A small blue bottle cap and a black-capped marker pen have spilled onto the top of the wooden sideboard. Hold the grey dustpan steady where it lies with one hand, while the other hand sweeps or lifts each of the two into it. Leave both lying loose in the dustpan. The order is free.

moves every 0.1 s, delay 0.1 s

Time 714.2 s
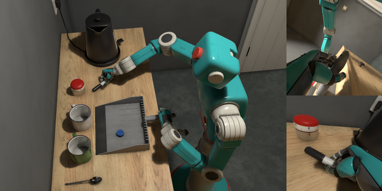C551 R455776493460582459429500570007t510518582i510540583m504529547r494526541l486525537e531731509 L525766438492578563509563423020t509490582i513461582m503460583r492455580l482459572e569776383

hold
R502498499i501489496m500500498r500500498
R502492499
R503484498
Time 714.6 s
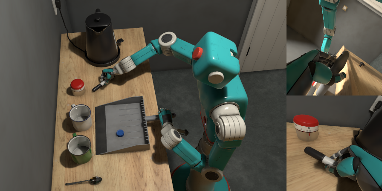C551 R455775493460582459429500570007t510518582i510540583m504529544r494526539l486525536e531730509 L525766438492578563509563423019t509490582i513461582m503461583r492455580l482460572e569776383

R505477493500498500500
R507473485500495500500t502511497m500500499r500501499l500501499
R510474473500492500500
R513476463500490500500
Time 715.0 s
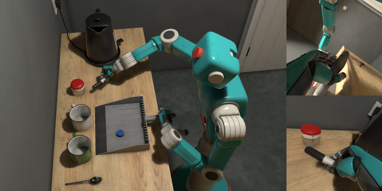C551 R456766489462582458425500566007t510518582i510540583m504529543r494527538l486526535e533727511 L525766438492578563509563423019t509490582i513461582m503461583r492455580l481460572e569776383

R515479456500488500500
R516483452500487500500e492492494
R515488450499486500500
R514492450499486500500
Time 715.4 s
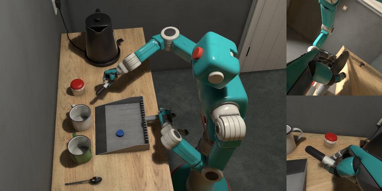C551 R462758470470582452415500552007t511518582i510540583m504529543r494527538l486526535e531724509 L525766438492578563509563423019t509490582i513461582m503461583r492455580l481460572e569777383

R514498449500486500500
R514503449500485500500
R513509453500486500500
R511514460500489500500
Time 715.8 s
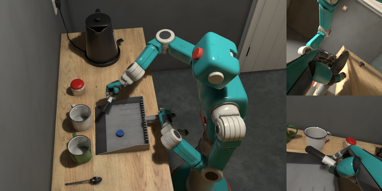C551 R468758448481582446406500533007t511518582i510540583m504529543r494527538l486526535e524725502 L525766438492578563509563423019t509490582i513461582m503461583r492455580l482460572e569777383

R508521473500492500500
R506527484500495500500
R504527493
R503523499
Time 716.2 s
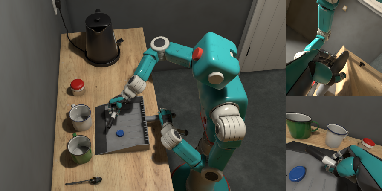C551 R471768438487582445403500523007t511518582i510540583m504529543r494527538l486526535e521731498 L525766438492578563509563423019t509490582i513461582m503461583r492455580l481460572e569777383

R502516501
R501509500
R501504500t500511497r499501500l500501500
hold
